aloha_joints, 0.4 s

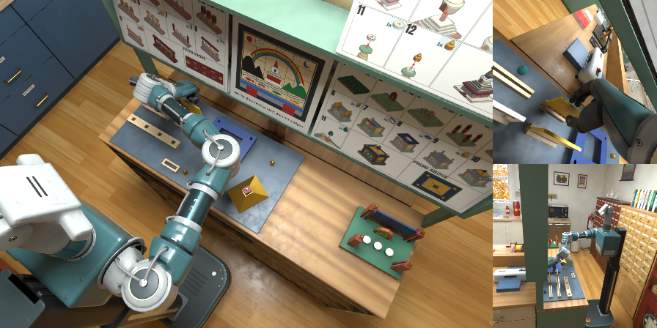R joints 84 -8 -90 75 46 -92 76, 563 194 97, 0 -20 -98, 100 4 0, 26, tips 15 26 124, 24 68 125, 6 67 125, -10 40 66, -21 39 59. Torso joints 695. Base. Camera 183 -367 1027, 30 26 -92, 57 -82 -5
[1.464, -0.132, -1.570, 1.306, 0.795, -1.613, 1.320, 0.27, 0.015, 0.026, 0.124, 0.024, 0.068, 0.125, 0.006, 0.067, 0.125, -0.010, 0.040, 0.066, -0.021, 0.039, 0.059, 0.695, 0.000, 0.000, 0.000]

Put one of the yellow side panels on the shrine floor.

[1.462, -0.134, -1.570, 1.303, 0.793, -1.613, 1.321, 0.18, 0.015, 0.031, 0.124, 0.024, 0.063, 0.125, 0.007, 0.062, 0.125, -0.010, 0.040, 0.065, -0.021, 0.039, 0.059, 0.694, 0.000, 0.000, 0.000]
